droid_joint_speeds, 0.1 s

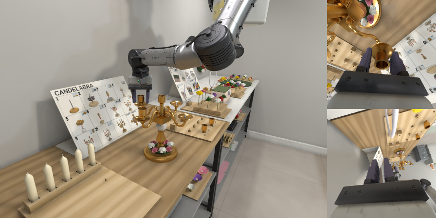R joints -38 23 12 140 52 -79 -49, 222 -255 301, 28 49 -82, -86 50 0, 15. L joints 28 43 -54 99 48 -85 -44, 440 270 220, -1 2 -100, 100 3 -1, 46. Torso joints 634. Base. Camera 333 1071 473, 1 -94 -34, -100 -2 2

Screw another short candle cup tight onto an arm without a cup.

[-0.01, 0.00, 0.01, 0.00, 0.00, 0.00, 0.00, 0.84, -0.15, -0.08, 0.21, 0.02, -0.16, -0.13, 1.06, 0.51, 0.000, 0.000, 0.000, 0.00]
